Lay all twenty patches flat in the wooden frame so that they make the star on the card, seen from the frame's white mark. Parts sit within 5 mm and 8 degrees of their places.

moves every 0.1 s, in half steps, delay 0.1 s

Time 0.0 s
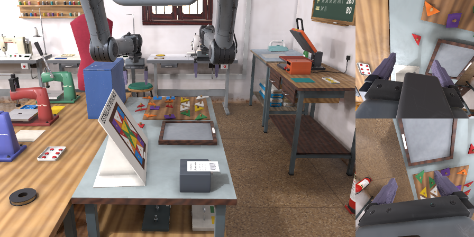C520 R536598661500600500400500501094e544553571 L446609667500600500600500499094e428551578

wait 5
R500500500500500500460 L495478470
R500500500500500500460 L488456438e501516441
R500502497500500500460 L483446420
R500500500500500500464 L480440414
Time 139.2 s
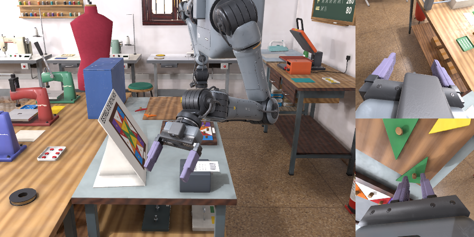C520 R533658696500600500571500570030e515518723 L493606427461564434414500551094e575598525

R499522498
R499526498
R499524498
R498514501
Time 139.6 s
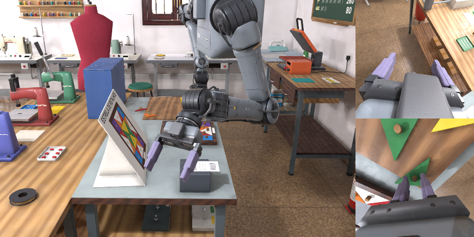C520 R533662696500600500571500571030e515522723 L494606427461564434414500551094e575598525

R500504500
hold
R501500502500500500470
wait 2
R500502500
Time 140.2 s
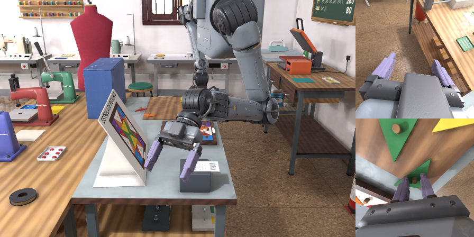C520 R533663696500600500571500571030e515524723 L494606427461564434414500551094e575598525

hold
hold
hold
hold
R500484500
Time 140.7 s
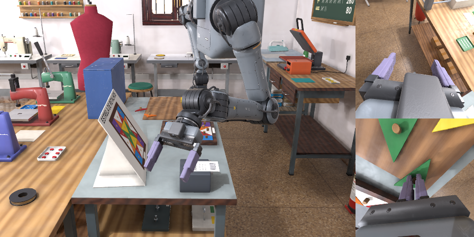C520 R533663696500600500571500571011e515524723 L494606427461564434414500551094e575598525

R499468498
R496460493500506500500
R494460481500514500500
R484470461500530500500
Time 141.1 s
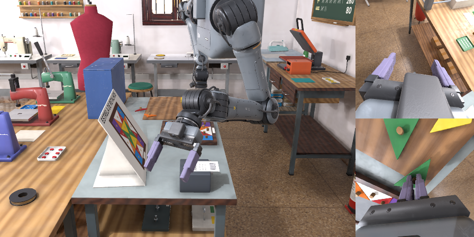C520 R532656695500600500573500568011e515519723 L493606427461564434414500551094e575598525

R475482442500544500500
R472490429500552500500
R468494421500558500500
R467498420500560500500
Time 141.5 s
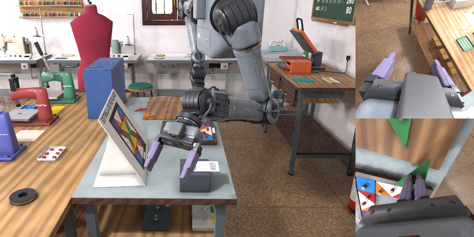C520 R526652679500600500594500533011e514519723 L494606427461564434414500551094e575598524

R468500421500560500500
R468504421500560500500
R468506421500560500500
R471508424502556499500
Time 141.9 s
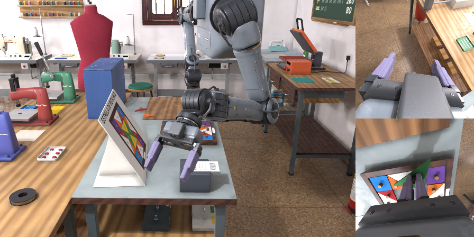C520 R519653662500600500599500487011e513531722 L494606427461564434414500551094e576598524

R472508432502552499500
R475508445500544500500
R484506461500532500500
R491504478500518500500e488528486
